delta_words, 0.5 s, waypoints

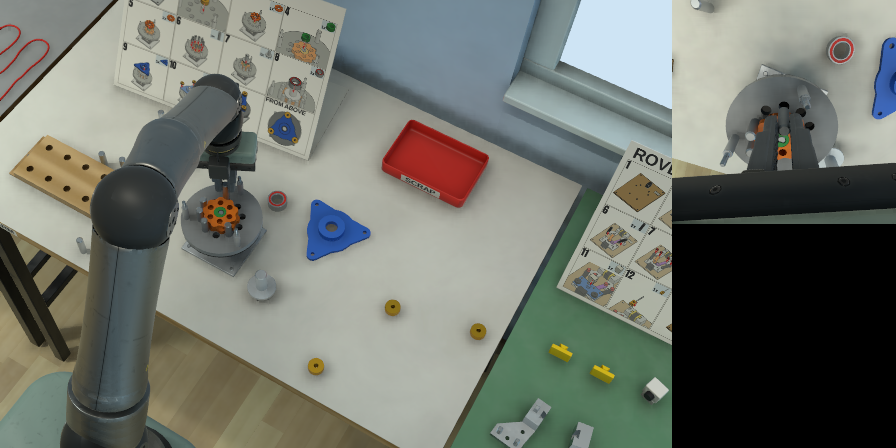R -140 1352 891, 0 100 -1, 100 0 -5, 11. Base. Camera 2303, 3 86 52, 100 -3 0

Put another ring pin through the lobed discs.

R down 24 tipaway 0 close 10 B500500500
